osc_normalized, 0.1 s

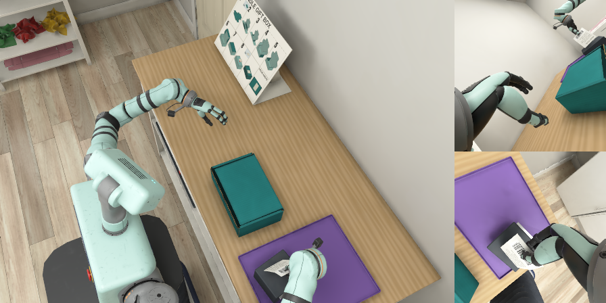R 475 -269 1018, -13 65 -75, 15 -73 -67, 0, tips 13 33 104, 18 43 105, 4 41 105. L 497 315 1012, 40 -50 -77, -48 60 -64, 60, tips 13 -3 105, 18 -76 106, 3 -76 105. Base. Camera 161 -500 2202, 23 49 -84, 91 -41 1

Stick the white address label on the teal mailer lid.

[-0.005, 0.064, 0.059, 0.000, 0.000, 0.042, 1.00, 0.000, 0.000, 0.000, 0.000, 0.000, 0.000, 0.000, 0.000, 0.000, 0.000, 0.000, 0.000, 0.000, 0.000, 0.000, -0.49, 0.000, 0.000, 0.000, 0.000, 0.000, 0.000, 0.000, 0.000, 0.000, 0.000, 0.000, 0.000]
